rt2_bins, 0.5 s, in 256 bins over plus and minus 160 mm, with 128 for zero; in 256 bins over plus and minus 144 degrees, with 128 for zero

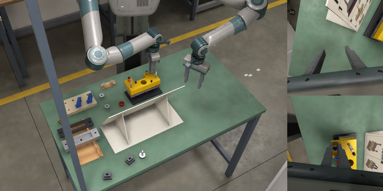R 305 89 111, 0 0 -100, 99 14 0, 15. L 490 285 187, 0 0 -100, -61 -79 0, 68. Base. Camera 1651 -117 1506, -64 8 -77, 10 100 2

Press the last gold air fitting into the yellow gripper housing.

0 128 128 129 128 128 128 255 128 128 128 128 128 128 120 128 128 128
